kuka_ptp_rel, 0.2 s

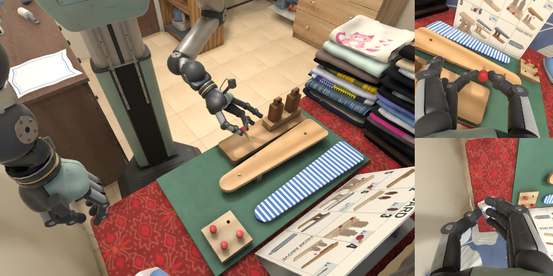R joints 112 25 -123 89 -66 20 54, 584 -172 294, 0 1 -100, -16 99 1, 6, tips 0 -13 145, 23 11 146, 0 11 146, -23 11 146. L joints -23 28 -45 123 69 -28 108, 414 258 140, 84 30 -46, 43 -88 22, 12, tips 0 15 144, 23 -78 145, 0 -15 146, -23 -78 145. Torso joints 825. Camera 868 -22 730, -61 22 -76, 41 91 -6

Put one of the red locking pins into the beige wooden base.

R: PTP_REL {A1 -0.15, A2 -0.02, A3 -0.04, A4 -0.04, A5 0.10, A6 -0.11, A7 0.01}
R: GRIP(5.9)
L: PTP_REL {A1 -5.00, A2 1.20, A3 0.69, A4 -1.71, A5 -0.16, A6 8.99, A7 1.39}
L: GRIP(0.0)
SET_torso({t1 1.4})
